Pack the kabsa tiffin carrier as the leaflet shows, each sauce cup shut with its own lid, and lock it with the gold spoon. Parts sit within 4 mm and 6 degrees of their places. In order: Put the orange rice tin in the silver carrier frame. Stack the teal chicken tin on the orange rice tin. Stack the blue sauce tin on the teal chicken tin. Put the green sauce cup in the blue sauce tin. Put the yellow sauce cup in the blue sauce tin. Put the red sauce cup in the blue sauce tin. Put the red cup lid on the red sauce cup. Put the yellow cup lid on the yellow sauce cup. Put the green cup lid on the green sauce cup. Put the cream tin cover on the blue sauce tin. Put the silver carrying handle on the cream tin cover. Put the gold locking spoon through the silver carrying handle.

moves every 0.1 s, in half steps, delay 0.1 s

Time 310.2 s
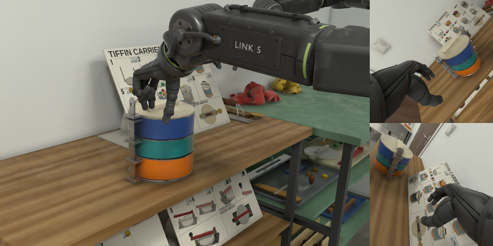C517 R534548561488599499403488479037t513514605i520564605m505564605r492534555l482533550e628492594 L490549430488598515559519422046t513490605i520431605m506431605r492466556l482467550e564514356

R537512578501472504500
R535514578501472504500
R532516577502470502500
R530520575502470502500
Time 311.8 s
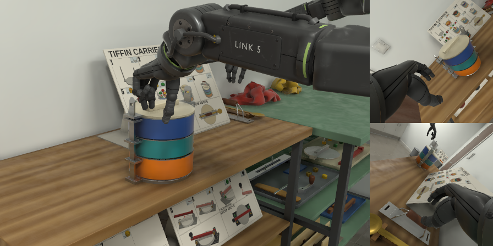C517 R547569608484598490436482426037t513514605i520564605m505564605r492534555l482533550e623500594 L490549430488598515559519422046t513490605i520431605m506431605r492466556l482467550e564514356

R483544504
R484538500e465534489
R488530498
R492520499
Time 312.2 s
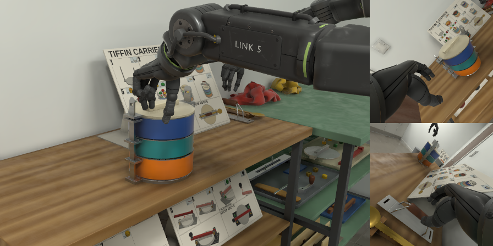C517 R544576609485598490436482425037t513514605i520564605m505564605r492534555l482533550e616505592 L490549430488598515559519422046t513490605i520431605m506431605r492466556l482467550e564514356

R496512499
R498504500500500500500
hold
R500498498
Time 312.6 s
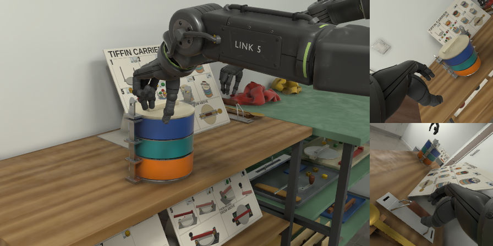C517 R543579609485598490436482425037t513514605i520564605m505564605r492534555l482533550e614508591 L490549430488598515559519422046t513490605i520431605m506431605r492466556l482467550e564514356

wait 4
R501498496
hold
hold
hold
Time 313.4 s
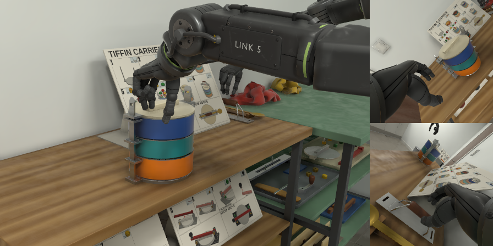C517 R542579609485598490436482425037t513514605i520564605m505564605r492534555l482533550e613508591 L490549430488598515559519422046t513490605i520431605m506431605r492466556l482467550e564514356

R502500498
R502504498e500512498
R500508498
R500514498
R500516498
